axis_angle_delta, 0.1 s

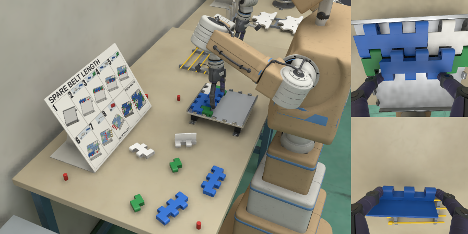R 405 -361 974, 13 0 -99, 0 100 0, 92, tips 0 -55 146, 0 54 147. L 331 23 940, -12 1 -99, 6 -100 -1, 90, tips 0 56 146, 0 -51 146. Base. Camera -116 1219 1830, 37 -70 -61, -88 -47 0

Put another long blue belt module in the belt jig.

right position: 0.0 0.0 0.0; gripper: 7.7; thumb: 0.0 2.7 -0.1; index: 0.0 -3.8 -0.4
left position: 0.0 0.0 -0.3; gripper: 7.5; thumb: 0.0 -1.6 0.1; index: 0.0 1.9 -0.1
base: 0.0 0.0 0.0
